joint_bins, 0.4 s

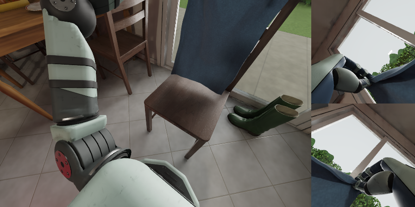R joints 136 1 48 46 9 15 -34, 734 5 1056, 90 26 -34, 33 10 94, 0, tips 15 33 105, 19 44 106, 3 40 107, -10 38 103. L joints 144 32 42 61 6 14 -50, 724 297 1061, 94 1 -34, -34 0 -94, 0, tips 11 -34 104, 18 -45 106, 2 -44 107, -11 -39 103. Torso joints 328. Camera 112 44 1050, 46 34 -82, 59 -81 0

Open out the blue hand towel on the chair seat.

128 128 128 129 128 129 128 0 128 128 128 128 128 128 128 128 128 128 128 128 101 146 196 128 144 134 77 0 128 128 128 128 128 128 128 128 128 128 128 128 129
